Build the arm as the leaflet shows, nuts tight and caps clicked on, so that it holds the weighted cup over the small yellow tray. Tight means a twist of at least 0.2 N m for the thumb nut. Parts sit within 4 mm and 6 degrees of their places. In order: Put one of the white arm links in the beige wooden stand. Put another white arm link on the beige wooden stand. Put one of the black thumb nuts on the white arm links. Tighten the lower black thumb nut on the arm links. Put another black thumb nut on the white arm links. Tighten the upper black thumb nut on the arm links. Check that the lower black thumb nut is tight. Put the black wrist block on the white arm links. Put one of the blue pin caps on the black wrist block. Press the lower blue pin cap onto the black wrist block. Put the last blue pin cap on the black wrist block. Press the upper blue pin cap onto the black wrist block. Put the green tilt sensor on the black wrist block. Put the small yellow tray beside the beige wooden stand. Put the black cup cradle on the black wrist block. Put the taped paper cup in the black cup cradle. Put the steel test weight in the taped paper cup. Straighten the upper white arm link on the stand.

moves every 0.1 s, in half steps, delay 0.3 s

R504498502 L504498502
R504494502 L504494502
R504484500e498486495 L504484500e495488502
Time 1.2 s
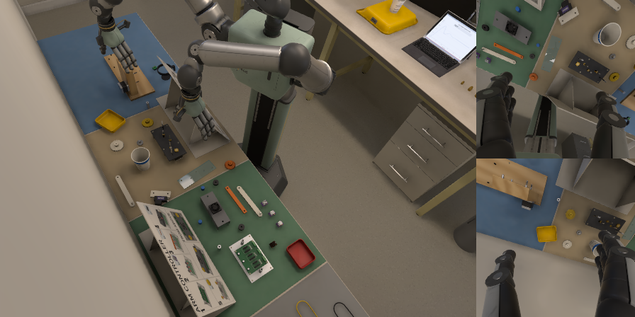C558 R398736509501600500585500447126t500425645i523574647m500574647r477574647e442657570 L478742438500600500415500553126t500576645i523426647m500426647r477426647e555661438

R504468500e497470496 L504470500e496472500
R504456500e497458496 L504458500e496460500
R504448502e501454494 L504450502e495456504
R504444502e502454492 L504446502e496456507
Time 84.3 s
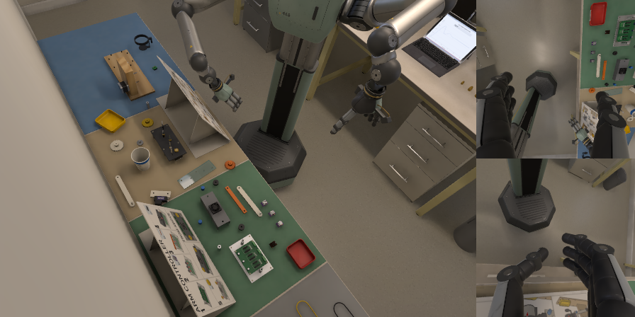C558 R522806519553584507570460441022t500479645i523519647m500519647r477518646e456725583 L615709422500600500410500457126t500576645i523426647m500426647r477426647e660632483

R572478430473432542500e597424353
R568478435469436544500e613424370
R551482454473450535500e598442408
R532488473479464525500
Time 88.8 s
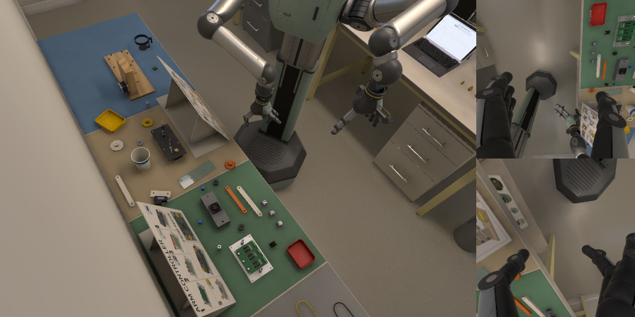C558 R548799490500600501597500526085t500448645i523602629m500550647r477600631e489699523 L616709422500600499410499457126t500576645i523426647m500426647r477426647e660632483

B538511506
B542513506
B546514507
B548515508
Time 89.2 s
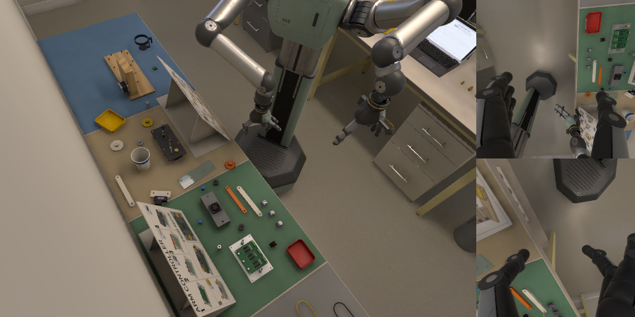C558 R547799477500600501596500527084t500448645i523603629m500550647r477602629e488699512 L616709409500600500410500456126t500576645i523426647m500426647r477426647e659632473

B551516508
B551516507
B552516508
B551516508
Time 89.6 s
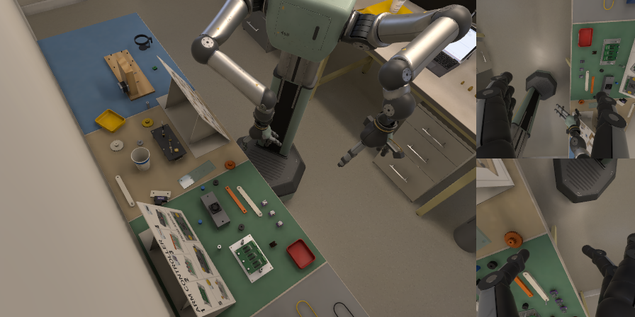C558 R546799458500600500596500529084t500448645i523603629m500550647r477602629e487699489 L616709392500600500411499454126t500576645i523426647m500426647r477426647e659632454

B548514507
B545513507
B541512507
B534511505
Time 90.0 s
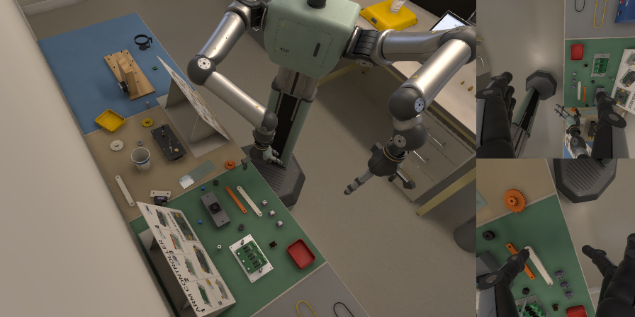C558 R546800430500600501595500532084t500448645i523603629m500550647r477602629e486699464 L618710366500600500412500452126t500576645i523426647m500426647r477426647e659632433

B528509504
B522507503
B515504502
B508502501
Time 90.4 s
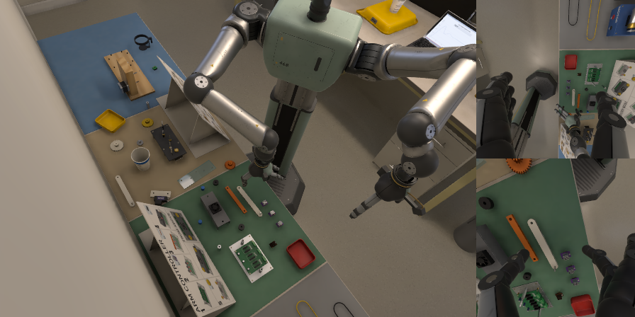C558 R546800412500600501594500533084t500448645i523603629m500550647r477602629e485699443 L619710349500600500413500451126t500576645i523426647m500426647r477426647e659632416

hold
hold
hold
hold
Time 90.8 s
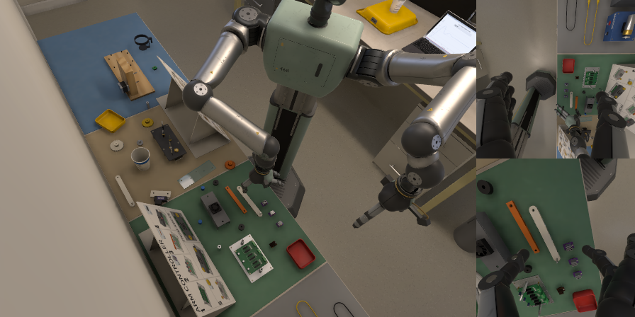C558 R546800406500600501594500534084t500448645i523603629m500550647r477602629e485699435 L619709344500600500413500450126t500576645i523426647m500426647r477426647e660632409

hold
hold
hold
hold
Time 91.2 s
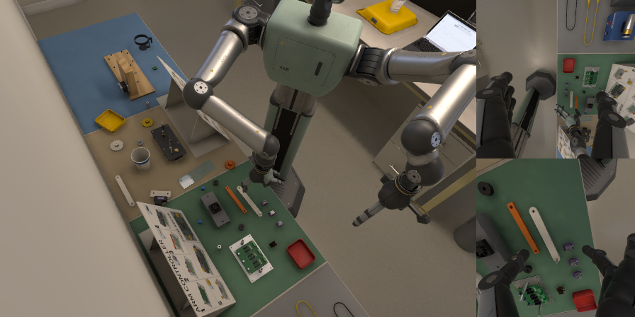C558 R546799407500600500594500534084t500448645i523603629m500550647r477602629e485699435 L619709344500600499413499450126t500576645i523426647m500426647r477426647e659632409

R499504504
R500536503
R500568500498498499500
R500568500
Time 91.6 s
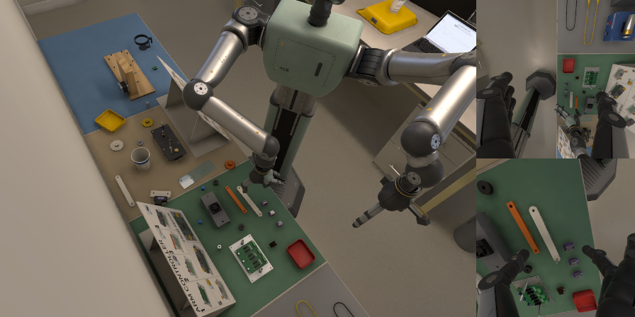C558 R546800407500600501594500534084t500448645i523603629m500550647r477602629e485699435 L619709344500600500413500450126t500576645i523426647m500426647r477426647e659632409

R500544500
R499520504
R498504506
R498498503499500502500
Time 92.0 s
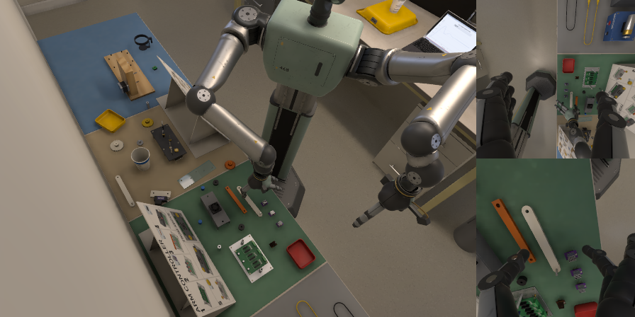C558 R546812406500600500594500535084t500448645i523603629m500550647r477602629e487706436 L619709344500600500413499450126t500576645i523426647m500426647r477426647e659632409

hold
hold
R502512501
R502526501
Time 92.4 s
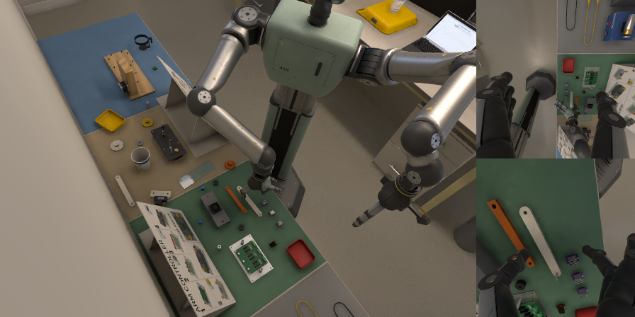C558 R546813406500600500594500535084t500448645i523603629m500550647r477602629e488708436 L619709344500600500413499450126t500576645i523426647m500426647r477426647e659632409

R500534503
R499532504
R501518506
R505504506
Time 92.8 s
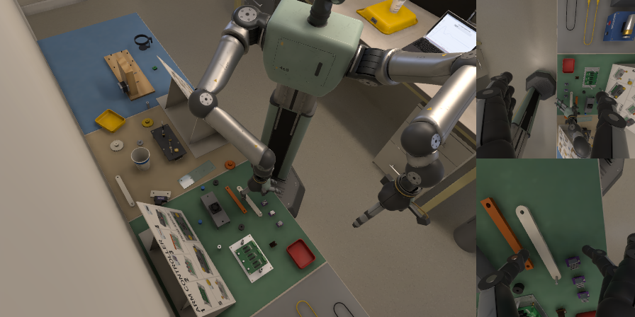C558 R546817406500600500594500535084t500448645i523603629m500550647r477602629e489709436 L619709344500600500413499450126t500576645i523426647m500426647r477426647e659632409

R508500509
R510498513
R511498516
R510498513
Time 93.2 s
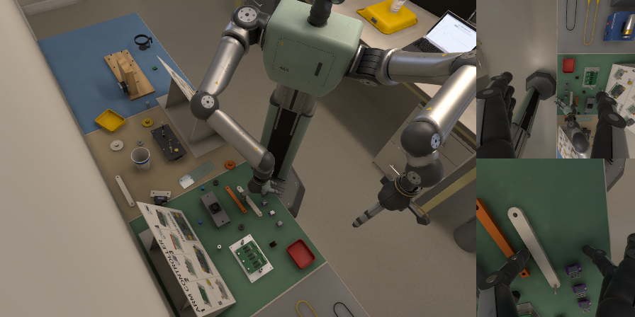C558 R547821407500600500594500535084t500448645i523603629m500550647r477602629e490712436 L619709344500600500413499450126t500576645i523426647m500426647r477426647e659632409

R510498513
R510498513
R510498510
R508498509
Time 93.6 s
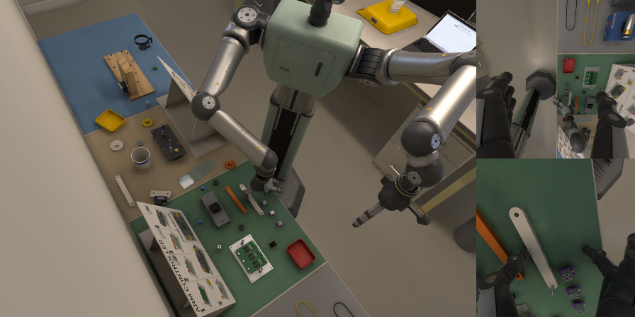C558 R550821409500600500594500535085t500448645i523603629m500550647r477602629e491713436 L619709344500600500413499450126t500576645i523426647m500426647r477426647e659632409

R507500508
R505500506
R501496506
R498496503
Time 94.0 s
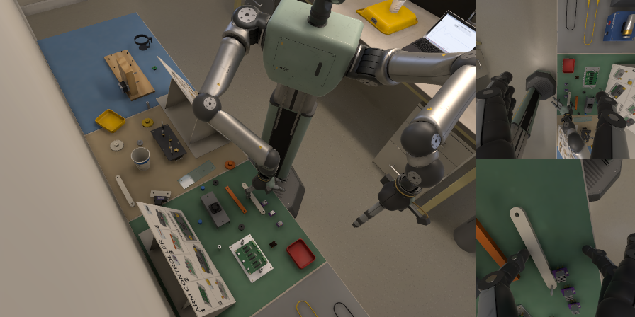C558 R552821411500600500594500534085t500448645i523603629m500550647r477602629e492714436 L619709344500600500413499450126t500576645i523426647m500426647r477426647e659632409

hold
R497498500
hold
hold
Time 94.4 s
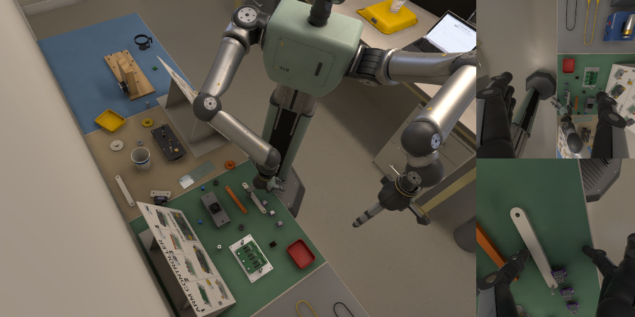C558 R552821411500600500594500535085t500448645i523603629m500550647r477602629e492714436 L619709344500600500413499450126t500576645i523426647m500426647r477426647e659632409

R495496504500496500500t500502500m500499500
R492494504500494500500t500505500m500495500
R490496503500494500500t500509497m500492497e496492499
R490498503498494499500t500511492m500489492e496492499
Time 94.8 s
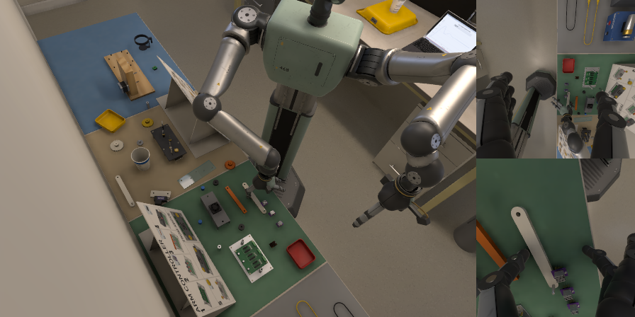C558 R552821411500600500594500535085t500448645i523603629m500550647r477602629e492714436 L619709344500600500413499450126t500576645i523426647m500426647r477426647e659632409

R490498503498494499500t500509492m500489488
R490498503500494500500t500507492m500489487
R493500502500494500500t500507490m500490491
R493500502500494500500t500509491m500490495
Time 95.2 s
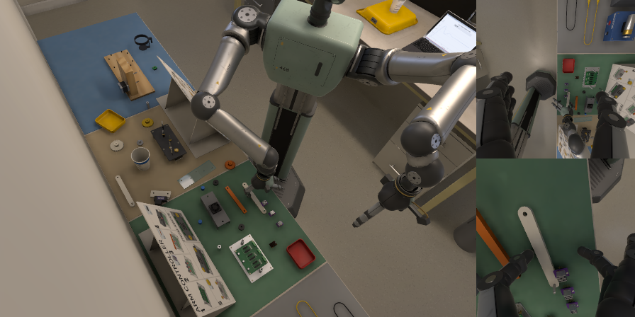C558 R550820411500600500592500540064t500458641i523603629m500540642r477602629e491712436 L619709344500600500413499450126t500576645i523426647m500426647r477426647e659632409

R490498503500494500500t500508494m500497499
R490498503500494500500t500506497m500497499
R490498503500494500500t500504500m500497500
R490498503500494500500t500504501
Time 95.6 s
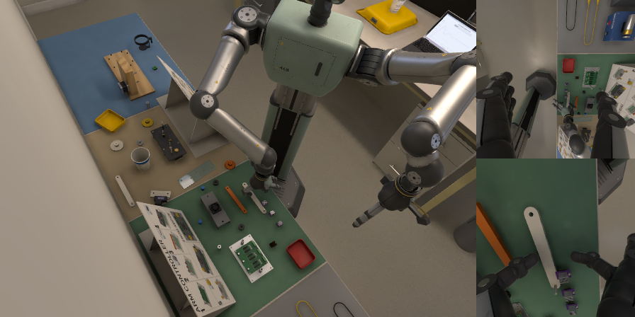C558 R549820411500600500590500544042t500468630i523603629m500527631r477602629e490711436 L619709344500600500413499450126t500576645i523426647m500426647r477426647e659632409

R490498503500494500500t500496505i500498502m500493498r500499501
R492498504500492500500t500502501i500500501m500499500r500501500
R493498502500492500500
R492498501500494500500
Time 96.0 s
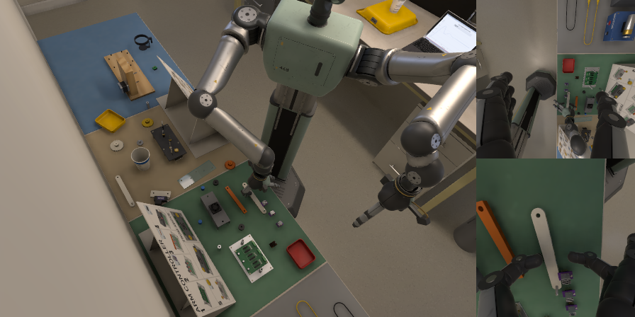C558 R547820411500600500588500547035t500472628i523603629m500525631r477602629e488711436 L619709344500600500413499450126t500576645i523426647m500426647r477426647e659632409

R490498503500494500500
R490500503500494500500i500501499
R490500503500494500500
R490500503500494500500
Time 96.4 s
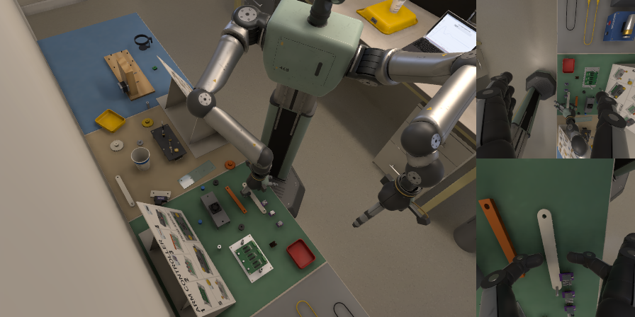C558 R545820411500600500585500552032t500474629i523601630m500524631r477603629e487710436 L619709344500600500413499450126t500576645i523426647m500426647r477426647e659632409

R495508504i500502498
R499518502
R500520503
R500514503
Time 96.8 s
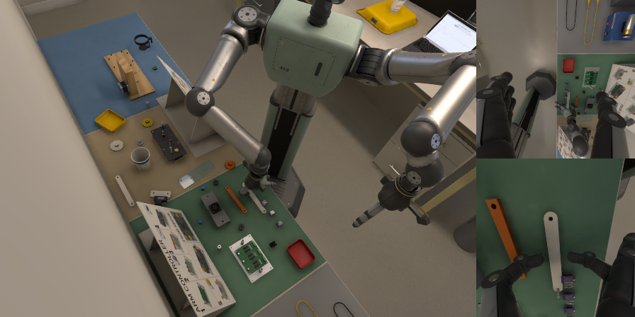C558 R543820411500600500583500556032t500474629i523601631m500524631r477603629e486709437 L619709344500600500413499450126t500576645i523426647m500426647r477426647e659632409

R499506502
hold
hold
hold
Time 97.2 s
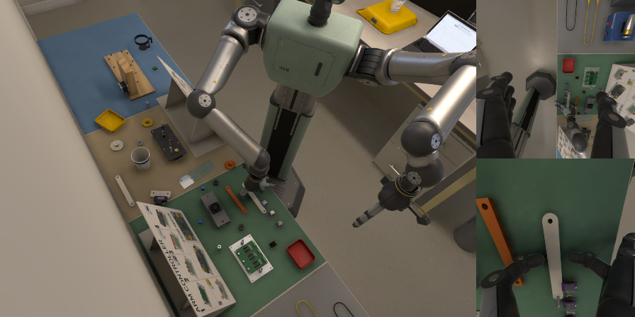C558 R544824411500600500583500556032t500474629i523601631m500524631r477603629e487712437 L619709344500600500413499450126t500576645i523426647m500426647r477426647e659632409

R499500504498500499500
R499502504
R499504504
R499506502
R499506502
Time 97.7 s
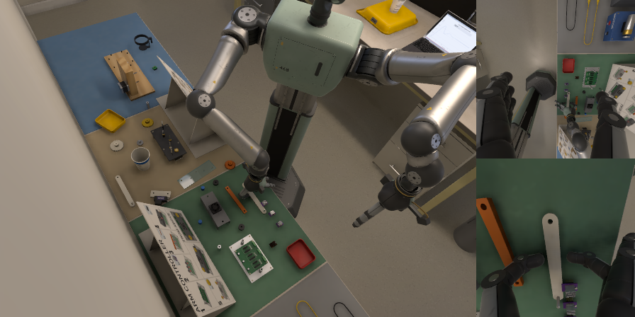C558 R544824411500600500583500556032t500474629i523601631m500524631r477603629e487712437 L619709344500600500413499450126t500576645i523426647m500426647r477426647e659632409

R499506504
R499506504
R499498502
hold
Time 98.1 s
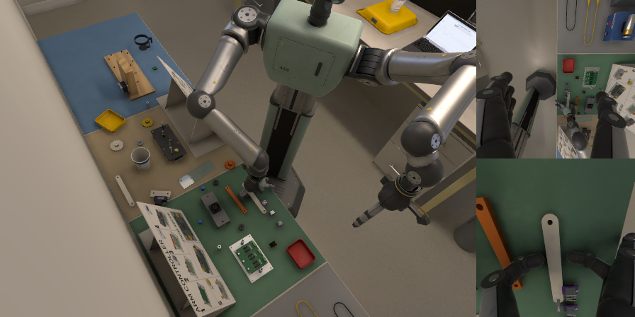C558 R544826411500600500583500556032t500474629i523601631m500524630r477603629e487713438 L619709344500600500413499450126t500576645i523426647m500426647r477426647e659632409

hold
R499500504
hold
hold
Rt500501500i500502498
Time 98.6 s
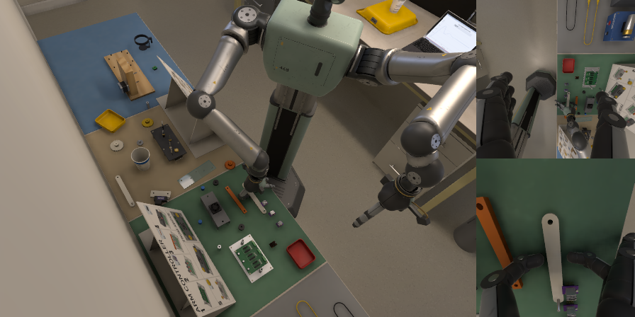C558 R544826411500600500583500556032t500474629i523601631m500524630r477603629e487713438 L619709344500600500413500450126t500576645i523426647m500426647r477426647e659632409

Rt500505500m500496500
hold
Rm500495500
Rt500503500m500496500
Rm500496500
Rt500503500m500496500
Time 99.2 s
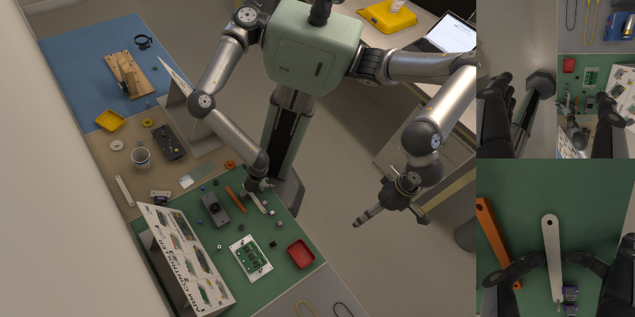C558 R544826411500600500583500556027t500477629i523600631m500521630r477603629e487713438 L619709344500600500413499450126t500576645i523426647m500426647r477426647e659632409

Rt500503500m500496500
Rt500504500m500496500
Rt500500499m500499500
Rt500505497i500500499m500491495r500497503
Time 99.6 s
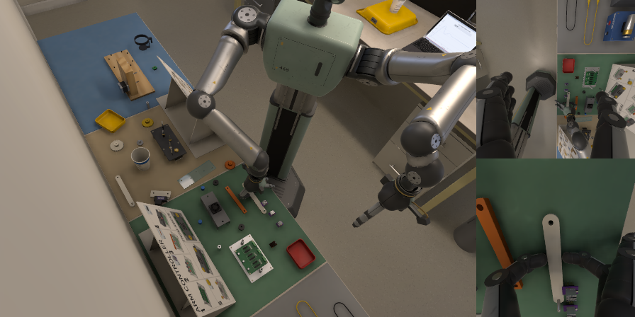C558 R543826411500600500583500556021t500479629i523600631m500517630r477603629e487713438 L619709344500600500413499450126t500576645i523426647m500426647r477426647e659632409

Rt500510494i500497502m500483489r500494505
Rt500513493i500494505m500479487r500494505
Ri500494505m500481488r500494505
Rt500514493i500493505m500479487r500494505
Ri500493505r500494505
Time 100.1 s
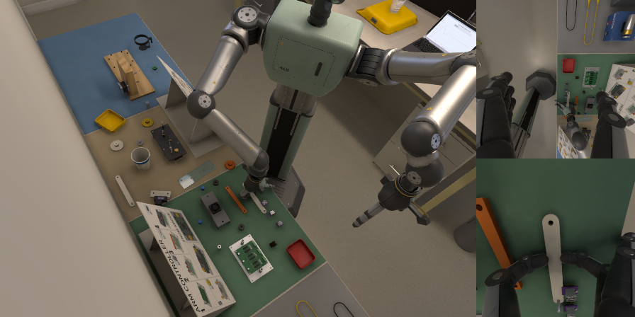C558 R544826411500600500583500556015t500481628i523598633m500514629r477601631e487713438 L619709344500600500413499450126t500576645i523426647m500426647r477426647e659632409

Ri500493505r500494505
Rr500493505
R494500501
R493498500
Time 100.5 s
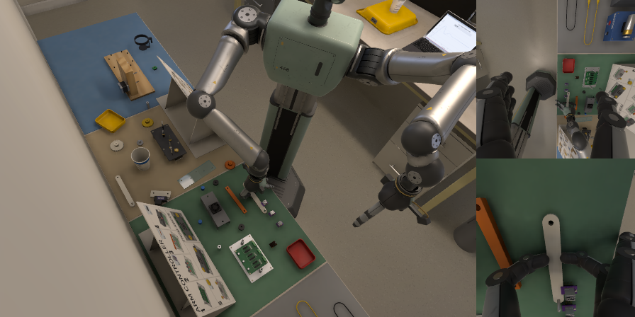C558 R544826412501600500583499556014t500482628i523596635m500514630r477597635e487713438 L619709344500600500413499450126t500576645i523426647m500426647r477426647e659632409

R491498498
R488498496
R486498495
R486498495
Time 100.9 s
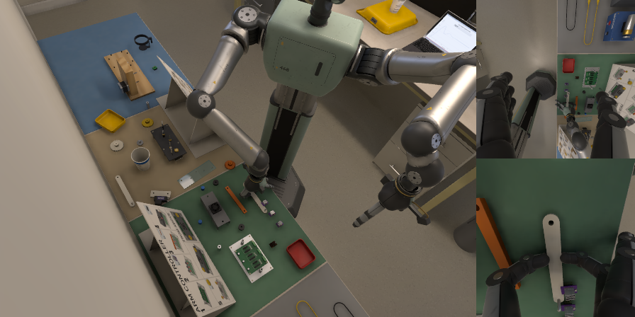C558 R544826412501600500583499556014t500482628i523595635m500514630r477595635e487713438 L619709344500600500413499450126t500576645i523426647m500426647r477426647e659632409

R488498496
R491496498i500493505r500493505
R493490500
R497482500
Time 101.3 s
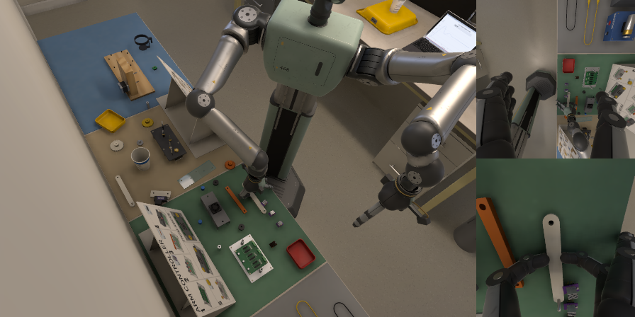C558 R543825411501600500583499556014t500482628i523595635m500514630r477595636e486712438 L619709344500600500413499450126t500576645i523426647m500426647r477426647e659632409

R499476502
R499470502
R499468502
R499476502
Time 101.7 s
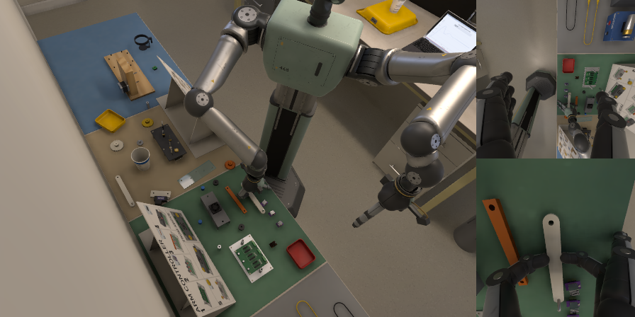C558 R542823410501600500583499556014t500482628i523590640m500514630r477589640e485711438 L619709344500600500413499450126t500576645i523426647m500426647r477426647e659632409

R500490503
hold
hold
R499474502
